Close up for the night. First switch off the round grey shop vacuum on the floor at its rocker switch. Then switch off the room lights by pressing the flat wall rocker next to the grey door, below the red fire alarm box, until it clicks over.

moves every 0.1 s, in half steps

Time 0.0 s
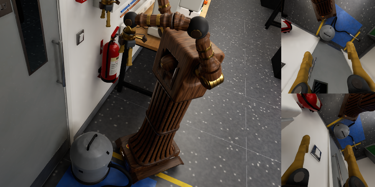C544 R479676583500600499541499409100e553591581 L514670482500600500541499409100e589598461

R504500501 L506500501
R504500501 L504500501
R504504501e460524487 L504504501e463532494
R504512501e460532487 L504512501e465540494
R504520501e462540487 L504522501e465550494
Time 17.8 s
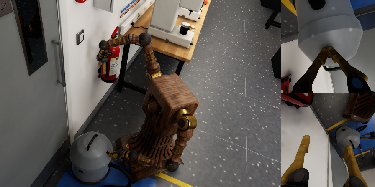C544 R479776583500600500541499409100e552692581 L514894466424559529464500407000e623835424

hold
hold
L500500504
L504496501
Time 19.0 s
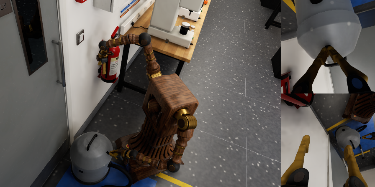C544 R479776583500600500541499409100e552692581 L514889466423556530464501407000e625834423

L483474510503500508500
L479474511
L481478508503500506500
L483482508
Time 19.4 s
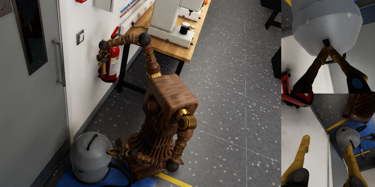C544 R479776583500600500541499409100e552692581 L511885467421553530464501407000e623835424

L491490505500500504500
L497494504
hold
hold
L500500502
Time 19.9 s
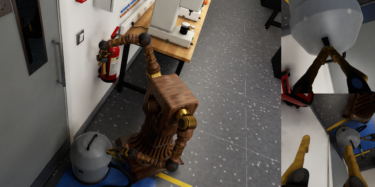C544 R479776583500600500541499409100e552692581 L510885468420552530465500407000e623835424

L498502502
L497506504
L497506504
L497506504
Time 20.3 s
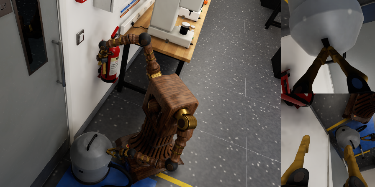C544 R479776583500600500541499409100e552692581 L509886468420552530465500407000e622835425

L495504505
L495502505
L495502505
L497502506
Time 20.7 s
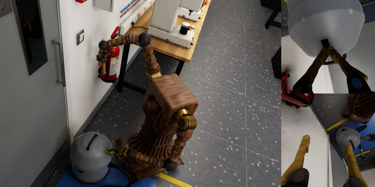C544 R479776583500600500541499409100e552692581 L508887468420552530465500407000e620835426

L497502506
hold
hold
L500500502
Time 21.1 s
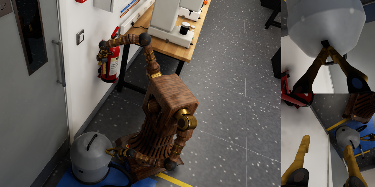C544 R479776583500600500541499409100e552692581 L507887469420552530464500407000e620835426

hold
hold
L506498501499500494500
L514494498497500490500
L524490495494500485500
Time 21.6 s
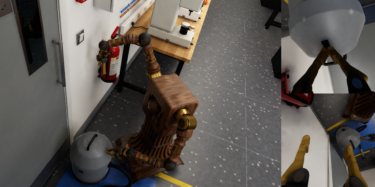C544 R479776583500600500541499409100e552692581 L508887468422555530465501406000e620835425

L530486494491500479500
L531484492489500475500
L533486490489500473500
L533486488489500473500
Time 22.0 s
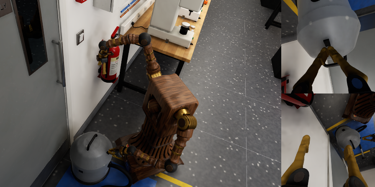C544 R479776583500600500541499409100e552692581 L513884467430567526465500406000e620832421

L531486488491500473500
L529488486489500475500
L525490487491500475500
L521492487491500479500
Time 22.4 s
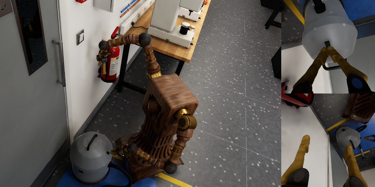C544 R479776583500600500541499409100e552692581 L517883464441577522465500406000e618829418

L517492490494500481500
hold
hold
hold
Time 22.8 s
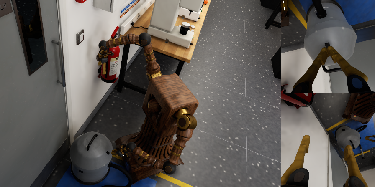C544 R479776583500600500541499409100e552692581 L519882463446582520465500406000e616827416

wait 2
R502496502 L502494500
R502490502e470502488 L502488500e489492507
R502480502e470494488 L502480500e489482507
R504472501e471484490 L502472502e489474507
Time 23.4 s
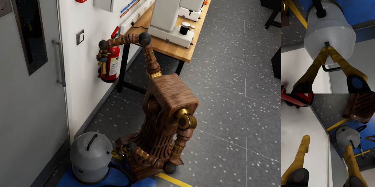C544 R479775583500600500541499409100e552691580 L519881463446582520465500406000e616826416

R504464501e471478490 L502466502e487466506
R504456501e471470490 L502458502e487458506
R502448502e471464490 L502448502e486450504
R502442502e471460490 L502440502e486446504
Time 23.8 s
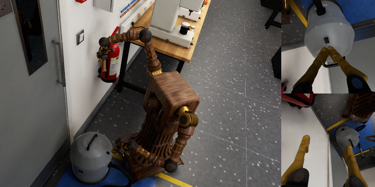C544 R479768583500600500541499409100e552684580 L519874463446582520465500406000e616820416

R502434502e472458489 L502434502e486442500
R504436501e472458489 L502436502e486442502
R504438500e471458490 L502438502e484442502
R502444500e469458490 L504444501e486444504
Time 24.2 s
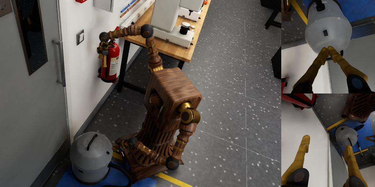C544 R479758583500600500541499409100e553675580 L519864463446582520465500406000e616810416

R502442502e469458490 L502442502e486444504
R502442502e469458490 L502442502e486444504
R504442501e469458490 L502442502e484444504
R504444501e469460490 L502446500e485444506
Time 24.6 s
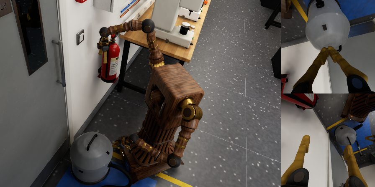C544 R479749583500600500541499409100e553666580 L519854463446582520465500406000e616801416

R504444501e469460490 L504446500e484444504
R502446502e467460490 L504446500e485446506
R502444502e467460490 L502442502e484444504
R502444502e466460488 L502444502e485444506
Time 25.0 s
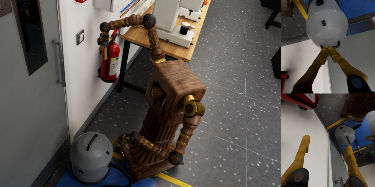C544 R479740583500600500541499409100e553656581 L519845463446582520465500406000e616792416

R504446501e466460488 L502446502e483444506
R504442501e466460488 L502444502e485444506
R504444501e466460488 L504444501e485444506
R502444502e466460488 L502444502e485444506
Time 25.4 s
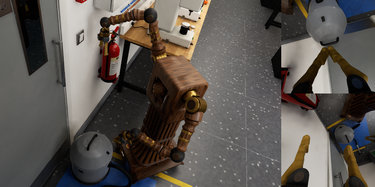C544 R479731583500600500541499409100e553647580 L519836463446582520465500406000e616783416

R502442502e466460488 L504442501e482444504
R502444502e467462490 L502444502e482444504
R504444501e467462490 L502444502e482444504
R504446501e465462490 L502446502498502500500e483446506
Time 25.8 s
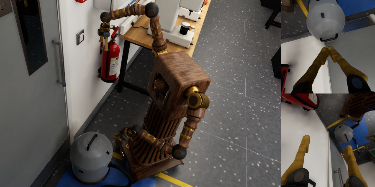C544 R479721583500600500541499409100e553638581 L519827463446582520465500406000e616774416

R504446501e464462488 L502448502e483446506
R502444502e464462488 L504446501e482444504
R504444501e464462488 L504446501e482444504
R504446501e464462488 L504446501e482444504
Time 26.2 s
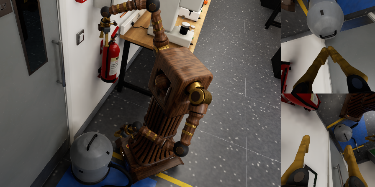C544 R479713583500600500541499409100e553629581 L519818463446582520464499407000e616765416

R504446501e464462488 L502446502e483446506
R502444502e464462486 L502444502e482446504
R502446502e462462487 L502446502e483446506
R504444501e462462489 L504444501e482444504
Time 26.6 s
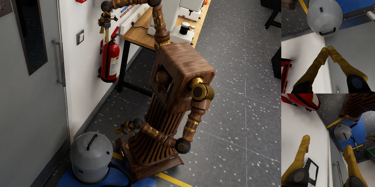C544 R479704583500600500541499409100e553620581 L519809463446582520464500407000e616756416

R504444501e462462489 L504444501e482444504
R504444501e462462489 L504446501e482444504
R504444501e462462487 L504446501e480444504
R504446501e462462487 L502446502e481444506
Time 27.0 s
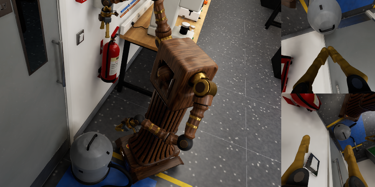C544 R479695583500600500541499409100e554611581 L519800463446582520464500407000e616747416

R504444501e462462487 L502446502e481444506
R504444501e462462489 L502444502e480444504
R504444501e462462489 L504444501e480444504
R504446501e460464489 L504446501e480444504
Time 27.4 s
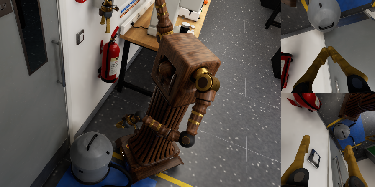C544 R479686583500600500541499409100e554602581 L519791463446582520464500407000e616738416

R502450502e458464487 L504450501e481446506
R502456502e456464487 L504456501e481448510
R504464501e456474487 L504464501e481456510
R504472501e458486487 L502474502e481468508
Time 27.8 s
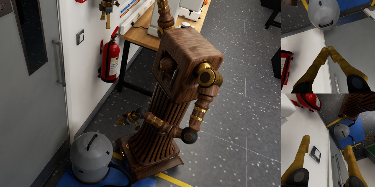C544 R478679583500600500541499409100e553594581 L519784463446582520464500407000e617730416

R504482501e460498487 L502482502e479480507
hold
hold
R504496503
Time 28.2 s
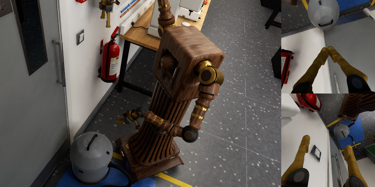C544 R479677583500600500541499409100e553591581 L519782463446582520464500407000e617728416

hold
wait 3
E496488
E486461
E474428
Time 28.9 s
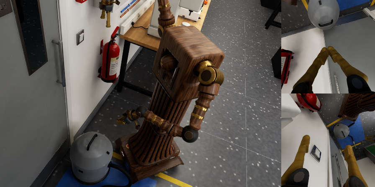C544 R479677583500600500541499409100e553591581 L519782463446582520464500407000e617728416

E465404
E464399
E469415
E481446
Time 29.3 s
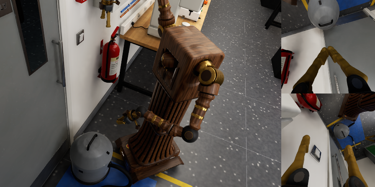C544 R479677583500600499541499409100e553591581 L519782463446582520464500407000e617728416

hold
hold
hold
hold
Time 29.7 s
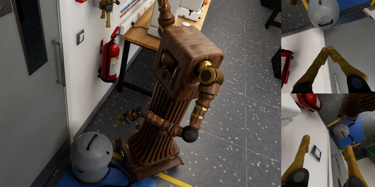C544 R479677583500600500541499409100e553591581 L519782463446582520464500407000e617728416

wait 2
R501506496500504506460
R496514489500506513460
R495522485500510519460
R494524483499512523460
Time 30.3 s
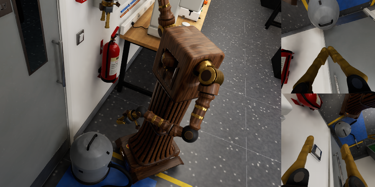C544 R478679581495600500538501408071e554591580 L519782463446582520464500407000e617728416

R494528481500514525460
R490530482499516528460
R487532481499516530460
R485532480498516532471
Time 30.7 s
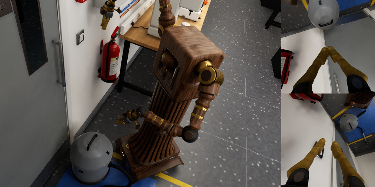C544 R475684578480598500529506405008e556590576 L519782463446582520464500407000e617728416

R482532478499518534500
R482530477499518536500
R478530478499520536500
R476530478500520538500
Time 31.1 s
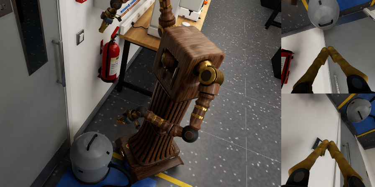C544 R472690574461592503518510402000e556590571 L519782463446582520464500407000e617728416

R475530483500520538500
R474528485500520538500
R473526488498522539500
R472524490498522539500
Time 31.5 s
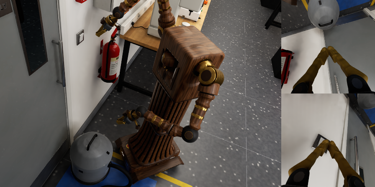C544 R467695571443582508503512401000e553592564 L519782463446582520464500407000e617728416

R470524493499520540500
R470520497500520540500
R472518499500520538500
R470514499500520538500
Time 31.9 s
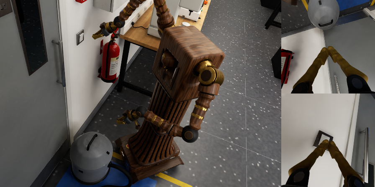C544 R461699569428568515489510401000e546597555 L519782463446582520464500407000e617728416

R471514501499520536500
R470514504499518534500
R471512507500518532500
R473508509500516532500
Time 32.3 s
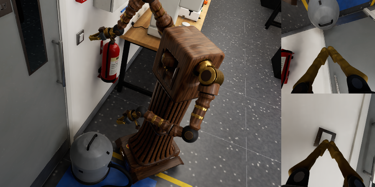C544 R456702569418553523477506403000e539605547 L519782463446582520464500407000e617728416

R476506510501516529500
R476504510501514527500
R478502511499512523500
R484500509501512521500
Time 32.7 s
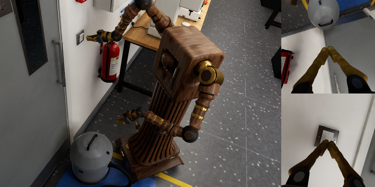C544 R451703570413540530468501405000e534612541 L519782463446582520464500407000e617728416

R492500507
R499498504501504508500
hold
R504498505
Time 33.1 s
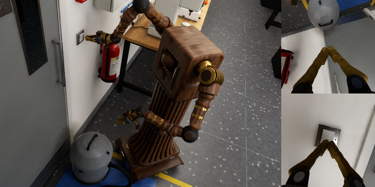C544 R449703570412534533465499406000e532615538 L519782463446582520464500407000e617728416

hold
hold
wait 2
R506496506
hold
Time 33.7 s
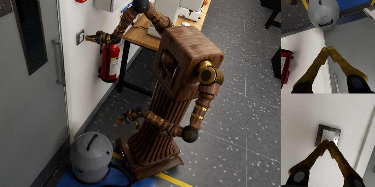C544 R449703571412534533465499406000e532615539 L519782463446582520464500407000e617728416

hold
R506498504
hold
hold
R492500507
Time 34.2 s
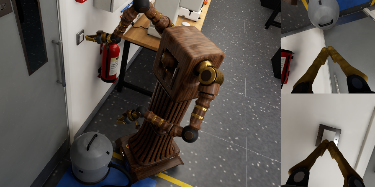C544 R450703571412534533465499406000e532615539 L519782463446582520464500407000e617728416

R480502511
R473504513
R475504514
R482502514
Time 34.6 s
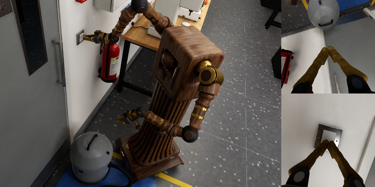C544 R446704572412534533465500406000e530616540 L519782463446582520464500407000e617728416

R487498513
R490498509
R492496509
R492498507
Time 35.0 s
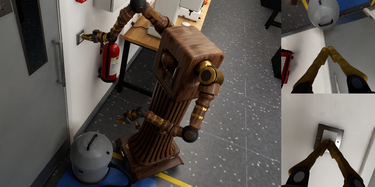C544 R443704573412534533465499406000e529617542 L519782463446582520464500407000e617728416

R494498506
R494498506
R492498507
R496498508
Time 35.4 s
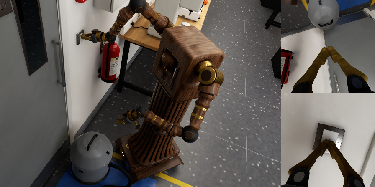C544 R442704574412534533465499406000e528617542 L519782463446582520464500407000e617728416

hold
hold
R509498503498502494500
R521498499496502489500
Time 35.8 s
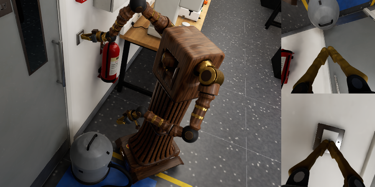C544 R442704574413536533465500406000e528617542 L519782463446582520464500407000e617728416

R535496493494500483500
R549492488491500480540 L505498503500500500540
R559488487491500478540 L505498503500500500540
R561486488489500474540 L505498503500500500540
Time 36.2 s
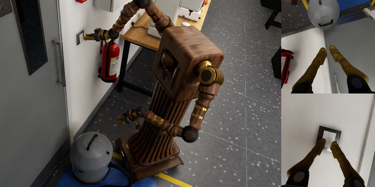C544 R449703571417547531465499406026e533611544 L519782463446582520464500407019e617728416

R561482488491500471540 L503500501500500500540
R560478491490500470540 L504500501500500500540
R561472493490502470540 L504500501500500500540
R560468497488502470530 L504498501500500500535
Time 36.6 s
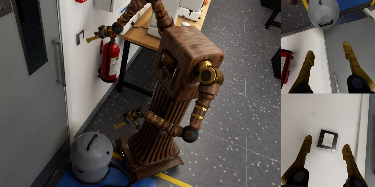C544 R459699569427562528465500406098e544602545 L519782463446582520464500407096e617728416

R557466500488502470500
R554462503488500470500
R549460507489500472500
R545458508489502474500
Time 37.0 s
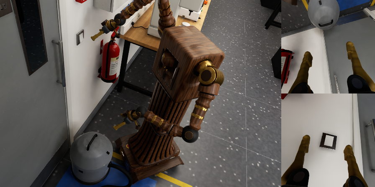C544 R467693569438575523465500406100e555596546 L519782463446582520465500407100e617728416

R539460510493502477500
R532466508494502481500
R523476507
hold
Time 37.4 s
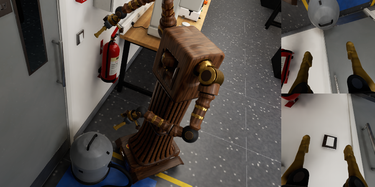C544 R472688570446582521464500407100e562594544 L519782463446582520465500406100e617728416

R506494504499500498500
R503498503
hold
hold
